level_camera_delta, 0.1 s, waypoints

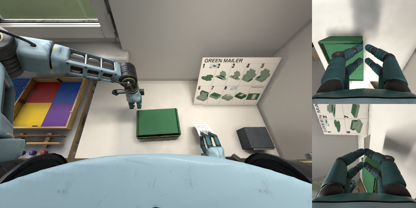R 238 558 126, -2 42 91, 2 91 -42, 0, tips 18 -5 131, 19 6 131, -19 5 130, -19 -7 131. L -103 544 290, 0 100 0, -4 0 100, 4, tips 19 10 131, 19 -10 131, -19 -10 131, -19 10 131. Base. Head 0 62. Camera 1473, 0 88 47, 100 0 0

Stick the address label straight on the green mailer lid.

R403481534500499500500t500508496i500488494m500490495r500510495 L500499500499500500501t500499500i500500500m500500500r500500500 B501500500 E501497
